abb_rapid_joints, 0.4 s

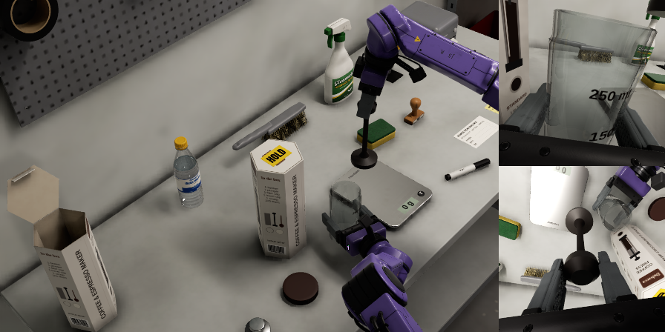R joints 115 24 83 44 62 123 132, 658 -244 1222, 16 8 -98, -43 90 0, 43. L joints 94 -20 37 65 -153 -69 -20, 649 -154 947, 95 -31 -9, -31 -95 0, 77. Torso joints 779. Camera -68 715 2164, 56 -47 -68, -69 -72 -8
T_ROB_R: MoveAbsJ [115.5,24.5,83.2,43.6,61.6,123.3,132.0], vmax, fine, tool0;
T_ROB_R: g_MoveTo 42.6;
T_ROB_L: MoveAbsJ [94.4,-19.7,37.0,65.4,-152.9,-69.4,-20.1], vmax, fine, tool0;
T_ROB_L: g_MoveTo 77.3;
Set_torso [778.7];

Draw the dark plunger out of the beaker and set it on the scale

T_ROB_R: MoveAbsJ [106.3,34.7,85.3,50.7,61.2,112.2,141.0], vmax, fine, tool0;
T_ROB_R: g_MoveTo 32.7;
T_ROB_L: MoveAbsJ [94.3,-19.8,37.0,65.3,-153.0,-69.3,-20.2], vmax, fine, tool0;
T_ROB_L: g_MoveTo 67.5;
